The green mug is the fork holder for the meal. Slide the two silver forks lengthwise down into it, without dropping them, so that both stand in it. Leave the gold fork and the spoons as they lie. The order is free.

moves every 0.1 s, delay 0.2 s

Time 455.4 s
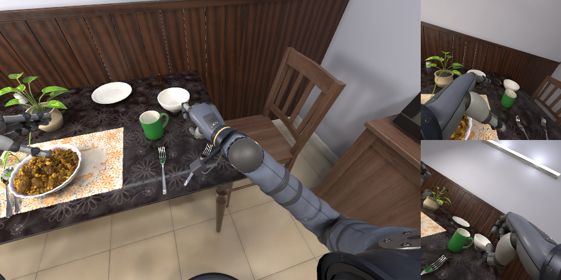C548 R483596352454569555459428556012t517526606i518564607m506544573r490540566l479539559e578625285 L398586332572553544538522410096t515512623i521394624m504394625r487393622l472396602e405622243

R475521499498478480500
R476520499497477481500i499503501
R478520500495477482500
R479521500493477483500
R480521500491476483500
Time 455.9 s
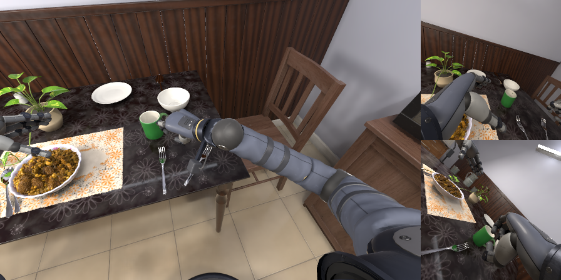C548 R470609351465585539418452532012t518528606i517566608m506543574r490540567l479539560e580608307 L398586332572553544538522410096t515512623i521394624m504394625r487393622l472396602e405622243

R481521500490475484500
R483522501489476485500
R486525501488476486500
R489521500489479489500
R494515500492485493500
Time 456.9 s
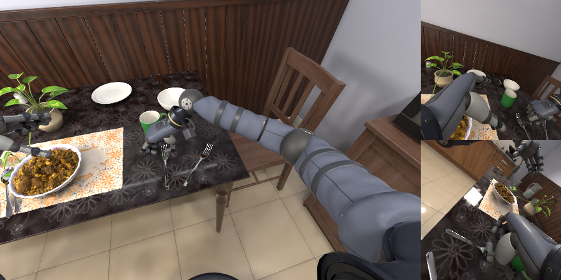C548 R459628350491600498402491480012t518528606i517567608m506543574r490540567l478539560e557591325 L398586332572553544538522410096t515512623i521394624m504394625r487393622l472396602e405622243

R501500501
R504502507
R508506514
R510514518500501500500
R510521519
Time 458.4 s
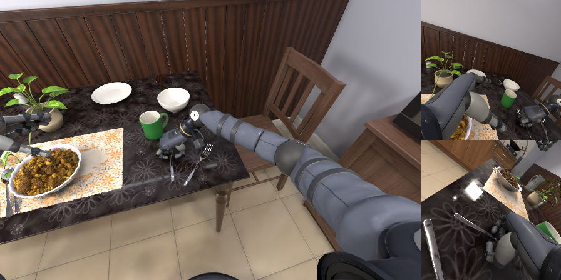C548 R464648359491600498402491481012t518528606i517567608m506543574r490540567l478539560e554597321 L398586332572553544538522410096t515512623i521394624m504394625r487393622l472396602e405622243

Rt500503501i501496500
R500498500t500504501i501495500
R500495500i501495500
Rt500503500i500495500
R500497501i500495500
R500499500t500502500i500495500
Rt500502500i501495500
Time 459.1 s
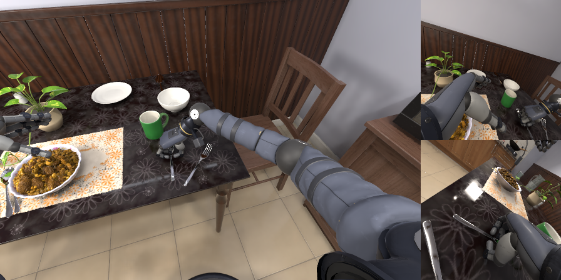C548 R464646359491600498402491481005t517532607i518561608m506543574r490540567l478539560e555597321 L398586332572553544538522410096t515512623i521394624m504394625r487393622l472396602e405622243

Rt500503500i501495500
R500500500t500503500i501495500
Rt500503500i500496499
Rt500500499i500498498r500500499l500500499
Rt501503497i501497497m500500498r500500498l500500498
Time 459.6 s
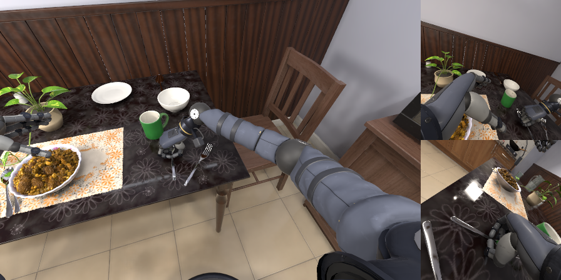C548 R464646359491600498402491481000t517535607i519553609m506543574r490540567l478539560e555597321 L398586332572553544538522410096t515512623i521394624m504394625r487393622l472396602e405622243

Rm500500497r500500497l501500497
Ri500497499m500500497r500500497
Rt500503499m500500497r500500497l501501497
Ri500496499m500500497r500500497
Rt501504499m500500497r500500497l500501498
hold
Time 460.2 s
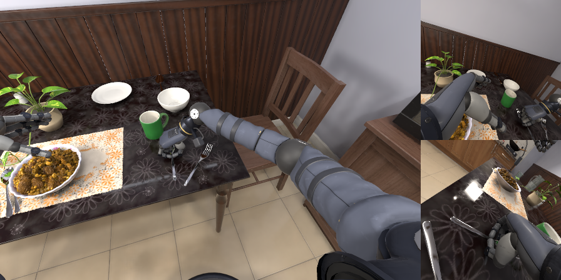C548 R464646359491600498402491481000t518536605i519552607m506544570r490540562l479540556e554597322 L398586332572553544538522410096t515512623i521394624m504394625r487393622l472396602e405622243

Ri501496498m500500497r500501498l500501498
hold
R500498500
R500496500
R500491500t500504498i500497498m500500501r500501500l500500501
R500487500
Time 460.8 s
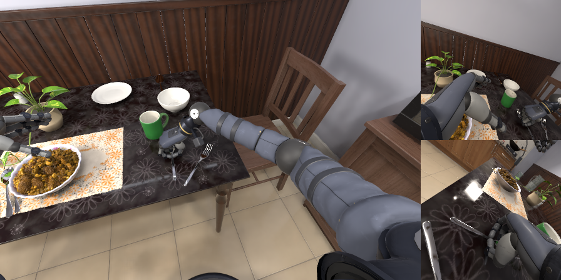C548 R464646359491600498402491481000t518536606i519552608m507544566r490541559l479541553e555596322 L398586332572553544538522410096t515512623i521394624m504394625r487393622l472396602e405622243

R500482500
R500478500
R500476500
R501479500
R500486500
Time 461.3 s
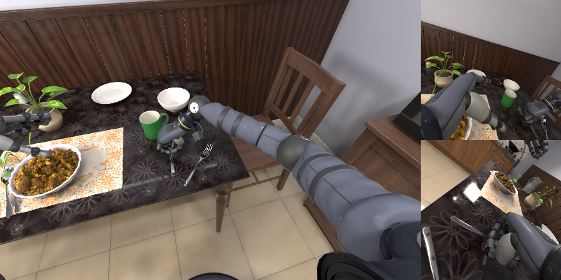C548 R464638359491600498402491481000t518536606i519552608m507544566r490542559l478541554e556594323 L398586332572553544538522410096t515512623i521394624m504394625r487393622l472396602e405622243

hold
hold
hold
R500494500
R500486500
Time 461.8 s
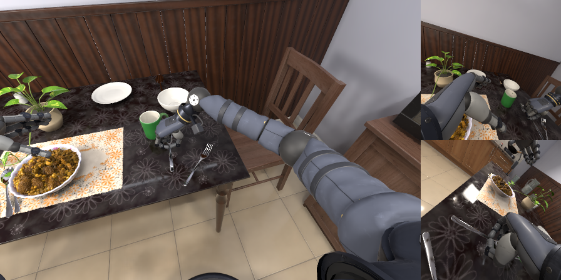C548 R464632359491600498402491481000t518536606i519552608m507544566r490542559l478541554e556592324 L398586332572553544538522410096t515512623i521394624m504394625r487393622l472396602e405622243

R500474502502500500500
R499465504504500500500
R497458506506501500500e502478509
R496457509509501500500e501475510
R494458512513502501500
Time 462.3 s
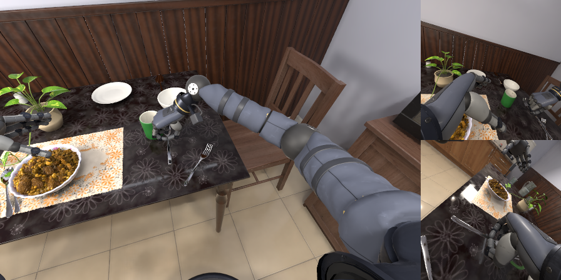C548 R463620361491600502402492481000t518536606i519552608m507544566r490542559l478541554e557588326 L398586332572553544538522410096t515512623i521394624m504394625r487393622l472396602e405622243

R493462515515502501500
R492467517517502502500
R491471518518502502500
R491475520519502502500
R490479521521502502500
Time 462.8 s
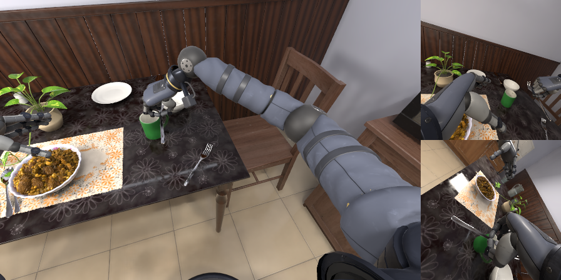C548 R460600369490595528402494483000t518536606i519552608m507544566r490542559l478541554e557577330 L398586332573553544538522410096t515512623i521394624m504394625r487393622l472396602e405622243

R490483522522502502500
R490486522522503502500
R489489524522503502500
R488492525522502502500
R488494527521502502500
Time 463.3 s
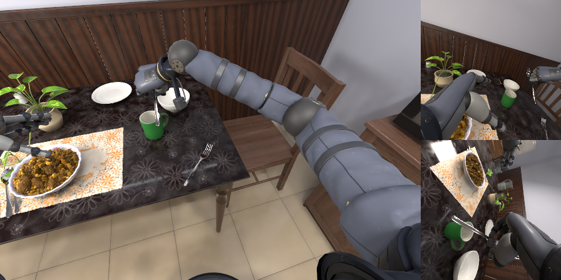C548 R454590382489578562401497486000t518536606i519552608m507544566r490542559l478541554e555573331 L398586332572553544538522410096t515512623i521394624m504394625r487393622l472396602e405622243

R488498529521502502500
R487502531520502502500i501496497
R486505533519502502500
R486509532516502502500t500505498i501494497m500501498r500501498l500500498
R488512529512501501500
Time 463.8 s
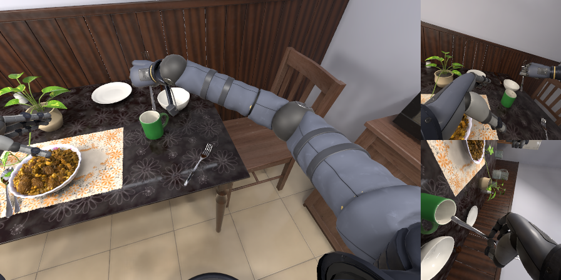C548 R448587399490549587401499489000t518536606i519552608m507544566r490542559l478541554e549575331 L398586332572553544538522410096t515512623i521394624m504394625r487393622l472396602e405622243

R491511522507500501500
R495508515t500506497i501494496m500501498r499501498l500501499
R498505508
hold
hold
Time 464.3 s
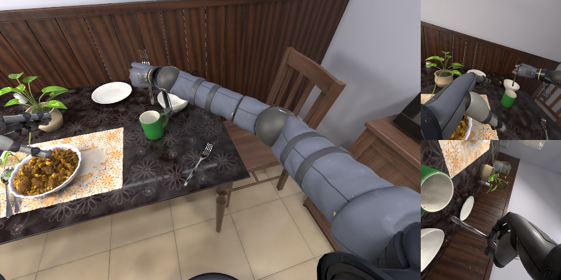C548 R443591411490535593401499490000t517536606i519552608m507545564r490543557l478542552e539577329 L398586332572553544538522410096t515512623i521394624m504394625r487393622l472396602e405622243

hold
R498501497500501499500
R496503493499501499500
R493507489497500497500
R493510487496500495500
R495514488497500496500
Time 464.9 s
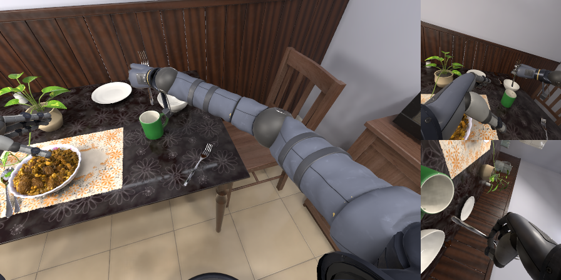C548 R441592410491536593400499491000t517536606i519552608m507545563r489543556l478542551e538578328 L398586332572553544538522410096t515512623i521394624m504394625r487393622l472396602e405622243

R499519489497500498500
R501522491498500499500
R502521492
R502523491
R501522491
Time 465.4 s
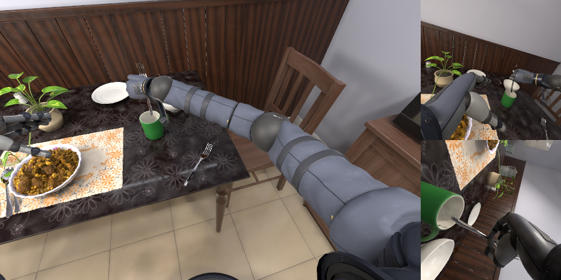C548 R440601404493541591401504490000t517536606i519552608m507545563r489543556l478542551e537581327 L398586332572553544538522410096t515512623i521394624m504394625r487393622l472396602e405622243

R501522491
R502522491e504512495
R502520492
R501515494
R501511496
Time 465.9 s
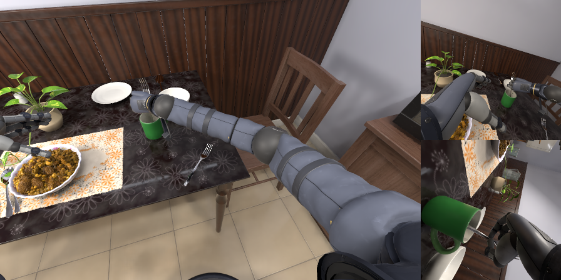C548 R441613400493542591401505490000t517536606i519552608m507545563r489543556l478542551e539589324 L398586332572553544538522410096t515512623i521394624m504394625r487393622l472396602e405622243

R501506498
R501503499
R500501499
hold
hold
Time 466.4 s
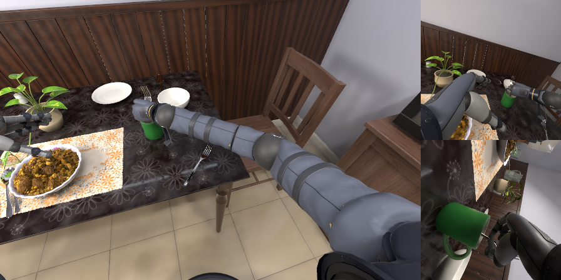C548 R441618398493541591401505490000t517536606i519552608m507545563r489543556l478542551e539592323 L398586332572553544538522410096t515512623i521394624m504394625r487393622l472396602e405622243

Rt500503499i501497498
Rt501500500i500499500
Rt500498500i500502500
Rt500497500i499503500
Rt500496500i500504500
Rt500491501i499512499m500500503r500500503l500499501
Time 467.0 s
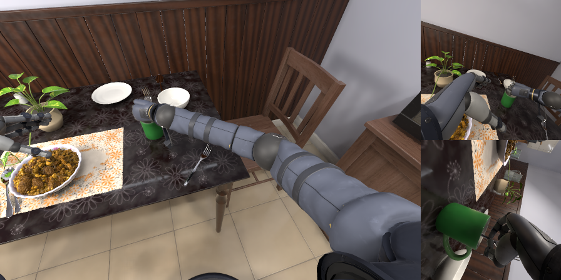C548 R441618398493541591401505490000t518535606i519553608m507545563r489543556l478542551e539592323 L398586332572553544538522410096t515512623i521394624m504394625r487393622l472396602e405622243

Rt500495501m500498507r500498506l501497503
Rt500498500m500498507r501496505l501497504
Rm500499507r500498505l501499505
Rr500500502
Rr500500502l500501503
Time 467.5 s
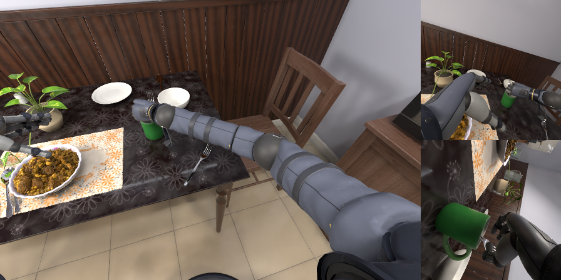C548 R441618398493541591401505490011t518528607i518565607m507543570r490540562l478539555e539592323 L398586332572553544538522410096t515512623i521394624m504394625r487393622l472396602e405622243

Rm500500501r500500502l500500502
Rr500500502
hold
Rr500500501
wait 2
R501496496t499499500i499501500
R502491490
R503483482t500499500
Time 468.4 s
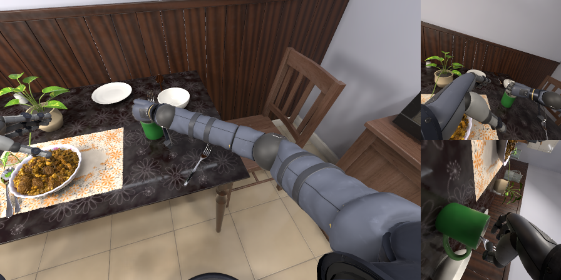C548 R441618398493541591401505490011t518528607i518565607m507543574r490540566l478539559e539592323 L398586332572553544538522410096t515512623i521394624m504394625r487393622l472396602e405622243

R504476475
R508469469498498504500
R513466466494495508500
R519468468490494512500
R523472470488494514500
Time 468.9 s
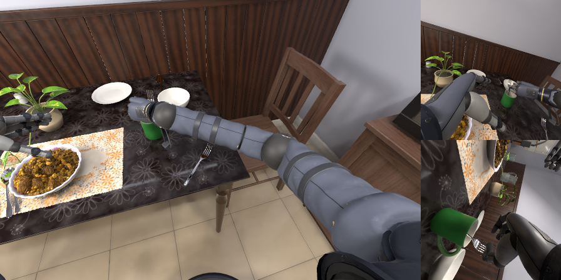C548 R443608387491542590401502489012t517527607i517566607m507543574r490540566l478539559e546593323 L398586332573553544538522410096t515512623i521394624m504394625r487393622l472396602e406622243

R527479473485495515500
R530485476483497515500
R533492479481500514500
R536498481479502512500
R537505483478505508500
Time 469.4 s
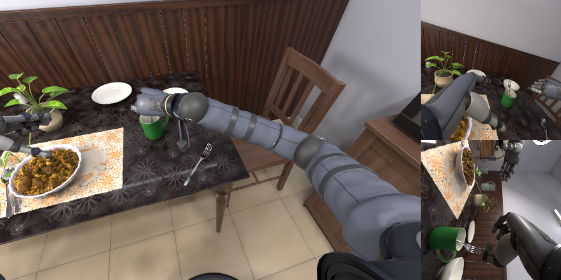C548 R455596371471557577405474483012t517527607i517566607m507543574r490540566l478539559e566594322 L398586332573553544538522410096t515512623i521394624m504394625r487393622l472396602e405622243

R536510485478507505500
R534515487478508502500
R532519489478509500500
R530522491478509497500
R528525493478509495500
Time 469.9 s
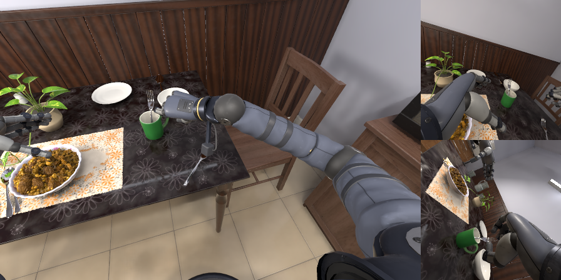C548 R473599361468578554409459505012t517527607i517566607m507543574r490540566l478539559e584596315 L398586332573553544538522410096t515512623i521394624m504394625r487393622l472396602e405622243

R525528494478509494500
R522532495479509493500
R518536497481508492500
R514539498482507492500e500501500
R508533498486505494500
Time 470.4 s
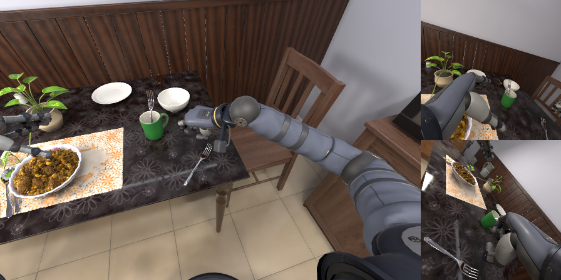C548 R488614356482595524410474535012t517527607i517566607m507543574r490540566l478539559e591596311 L398586332572553544538522410096t515512623i521394624m504394625r487393622l472396602e405622243

R504523500492503496500
R501512500
R500504500499501499500
hold
hold
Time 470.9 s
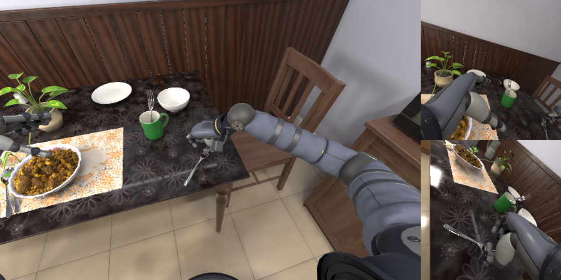C548 R493629354492600504411491545012t517527607i517566607m507543574r490540566l478539559e590597311 L398586332572553544538522410096t515512623i521394624m504394625r487393622l472396602e405622243

R498505498
R497511495500499500500
R497519494
R497524496
R498527498
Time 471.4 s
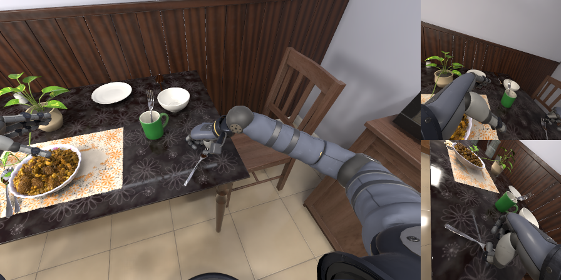C548 R492631353493600504411492546012t517527607i517566607m507543574r490540566l478539559e590598310 L398586332572553544538522410096t515512623i521394624m504394625r487393622l472396602e405622243

R499526499
R500523500
R500518500
R500513500
R500508500
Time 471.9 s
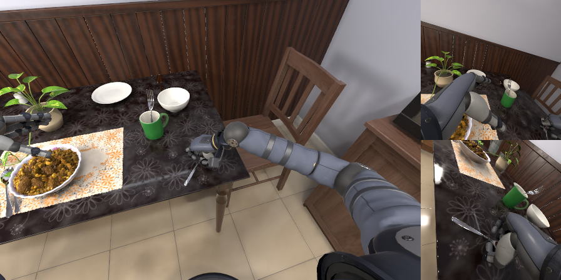C548 R491644352493600504411492545012t517527607i517566607m507543574r490540566l478539559e589603307 L398586332572553544538522410096t515512623i521394624m504394625r487393622l472396602e405622243

hold
R500503500
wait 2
R500499500t500504501i501495500
R500495500
R500495500t500504500i500495500
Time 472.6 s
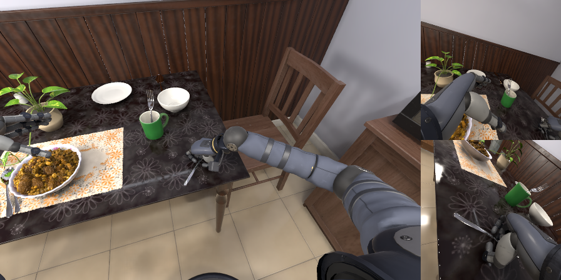C548 R491648353493600504411492545012t517528606i517566607m507543574r490540566l478539559e588604306 L398586332572553544538522410096t515512623i521394624m504394625r487393622l472396602e405622243

R500497500500499500500i500495500
Rt500502500i500495500
Rt500502500i500495500
Rt500503500i500495500
Rt500503500i501495500
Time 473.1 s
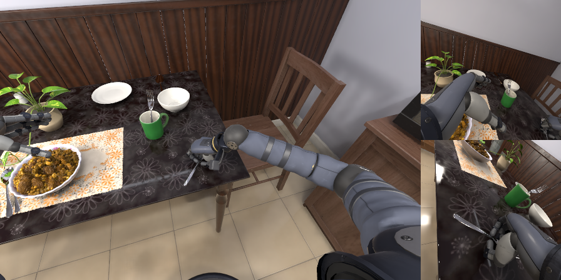C548 R491646352493600504411492544002t517533606i518558608m507543574r490540566l478539559e588604307 L398586332572553544538522410096t515512623i521394624m504394625r487393622l472396602e405622243

Rt500503500i501495500
Rt500499500i500499500
Rt500501498i500498498r500500499
Rt501504497i501496497m500500497r500500497l501500498
Rt501506497i501495497
Rt500502499i500498499m500500497r500500497l501501497
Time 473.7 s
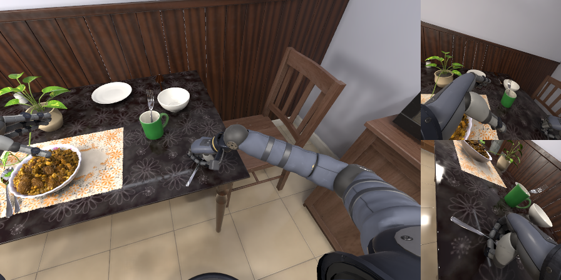C548 R491646352493600504411492544000t517535606i519553608m507543573r490540565l478539559e588604307 L398586332572553544538522410096t515512623i521394624m504394625r487393622l472396602e405622243

Rt500503499i500497499m500500497r500500497
Rm500500497l500500498
Rr500501498l500500498
hold
hold
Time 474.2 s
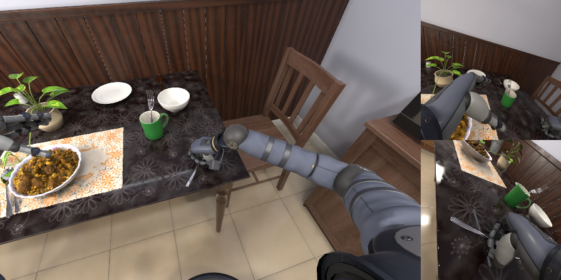C548 R491646352493600504411492544000t517536606i519552608m507544568r490540561l479540555e588604307 L398586332572553544538522410096t515512623i521394624m504394625r487393622l472396602e405622243

R500498500
R501495500
R500491500
R500487500t501504499i501496498m500501499
R500482500
R500479500
R500477500t501505498i501495497m500500498r500501498l500501499
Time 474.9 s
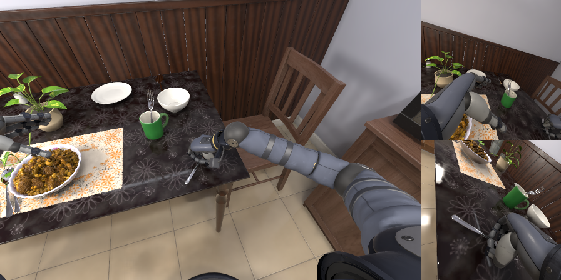C548 R491643352493600504411492544000t517536606i519552608m507544567r490541560l479540554e589602307 L398586332572553544538522410096t515512623i521394624m504394625r487393622l472396602e405622243

R500478500
R500486500t501506497i501494496m500500497r500501498l500501498
hold
Rr500501498l500501498
hold
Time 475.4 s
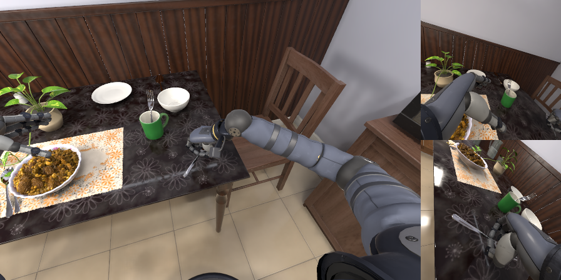C548 R491632352493600504411492545000t518536606i520552608m507544565r490542558l478541553e589599310 L398586332572553544538522410096t515512623i521394624m504394625r487393622l472396602e405622243

R500499500
R500494500
R499486500
R499475501502499501500
R497466502503497502500
R495460504505495502500
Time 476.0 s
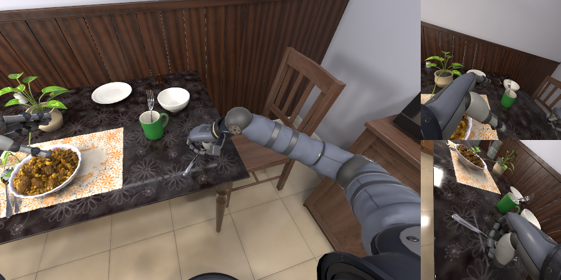C548 R491630352493600503411492545000t518536606i520552608m507544563r490543556l478542551e589598311 L398586332572553544538522410096t515512623i521394624m504394625r487393622l472396602e405622243

R493458505508493503500
R491460507511491504500
R489464509512490504500
R487468510514490504500
R487471511515490504500
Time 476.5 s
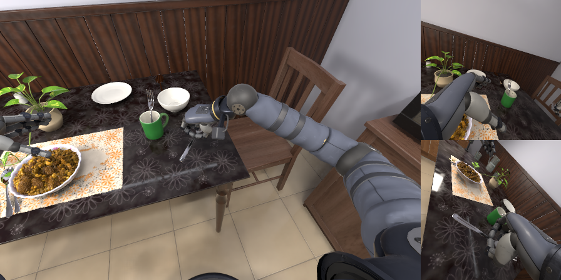C548 R488610355487598515407482533000t518536606i520552608m507544563r490543556l478542551e588592315 L398586332572553544538522410096t515512623i521394624m504394625r487393622l472396602e405622243

R486475512517490504500
R485478513518489504500
R484481513519490504500
R484484514520490504500
R483487514521491503500
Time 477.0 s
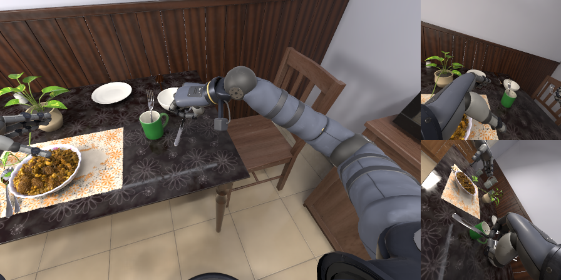C548 R480595362475589538405470508000t518536606i520552608m507544563r490543556l478542551e584589319 L398586332572553544538522410096t515512623i521394624m504394625r487393622l472396602e405622243

R483488514521491503500
R482491514521492502500
R482492516522493501500
R480494517522493500500
R480496518522494500500
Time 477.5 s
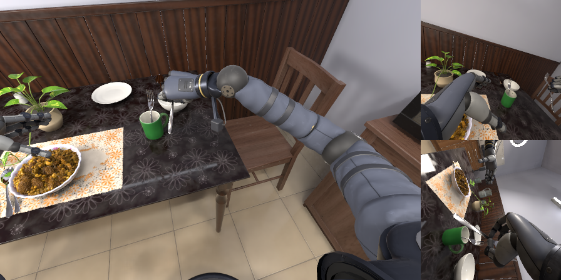C548 R470587371463568563407468480000t518536606i520552608m507544563r490543556l478542551e580589321 L398586332572553544538522410096t515512623i521394624m504394625r487393622l472396602e405622243

R479498518521494499500
R478500519521495498500
R476503520520496497500
R475506521519497497500
R476508521517497497500
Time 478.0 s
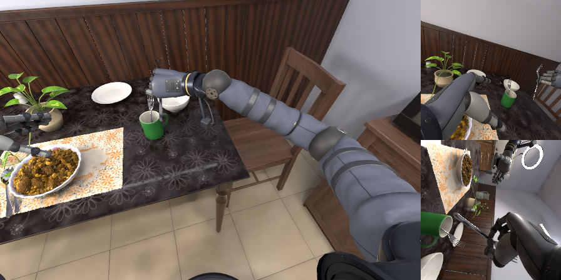C548 R459584382455540580410482459000t518536606i520552608m507544563r490543556l478542551e572588324 L398586332572553544538522410096t515512623i521394624m504394625r487393622l472396602e405622243

R478509520513498497500
R484509516507499498500
R489507510
R495504505501500500500
hold
